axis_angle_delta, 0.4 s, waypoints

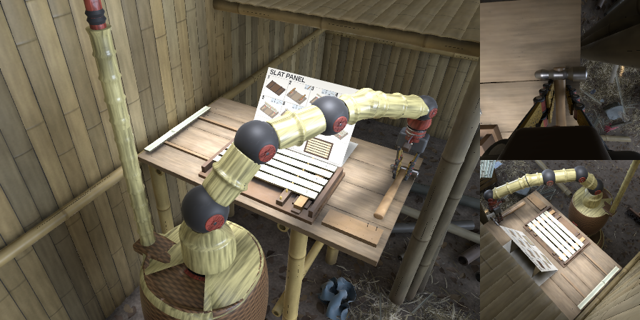R 720 -384 802, -1 1 -100, -2 -100 -1, 23. Base. Camera -522 -485 1713, 66 44 -61, 54 -84 -2

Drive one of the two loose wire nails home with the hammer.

position: -0.2 0.2 3.2; rotation: 0.99 -0.12 -0.06 0.6; gripper: 0.0
base: 0.0 0.0 0.0
